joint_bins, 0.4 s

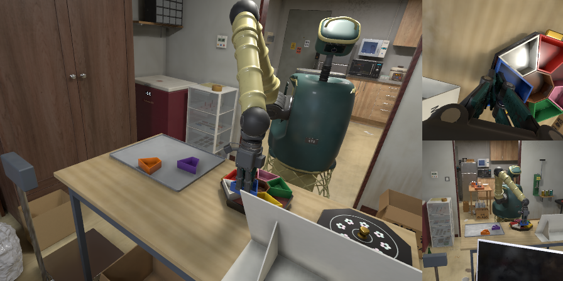R joints 148 19 13 107 -32 -48 -48, 715 -249 106, 0 0 -100, -95 30 0, 2. Torso joints 530. Camera 1409 -195 565, -88 -23 -40, -29 95 9

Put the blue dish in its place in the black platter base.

123 127 127 128 127 134 129 0 128
